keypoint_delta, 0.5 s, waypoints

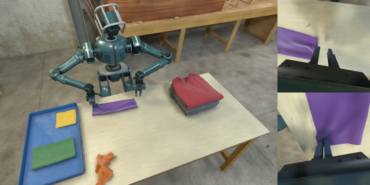R -397 1123 982, 0 100 0, 25 0 -97, 6. L -4 1077 1067, -7 99 -11, 97 10 22, 26. Base. Camera 1938, 0 70 71, 100 0 0

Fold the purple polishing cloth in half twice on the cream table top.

R501493501496499503499499495
